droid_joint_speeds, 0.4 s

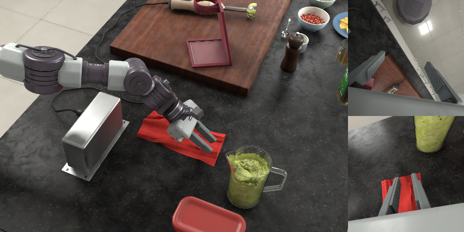R joints 91 46 -110 39 -39 -16 -53, 729 -644 35, 56 -51 -65, -67 -74 0, 27. L joints 159 -4 -134 88 -39 70 -173, 446 -14 317, 0 0 -100, 0 100 0, 104. Torso joints 690. Camera 325 -1323 1025, 26 62 -74, 93 -36 2

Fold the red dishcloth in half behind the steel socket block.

[-0.11, -0.04, 0.00, -0.09, 0.11, 0.02, 0.00, 0.81, 0.00, 0.00, 0.00, 0.00, 0.00, 0.00, 0.00, 0.00, 0.000]
